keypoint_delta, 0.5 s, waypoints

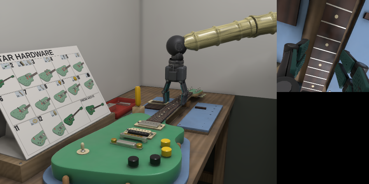R 158 312 1117, 0 100 0, 91 0 -42, 66. Base. Camera 379, 0 24 97, 100 0 0

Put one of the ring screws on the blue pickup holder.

R475463415507499476493499525 B500500500
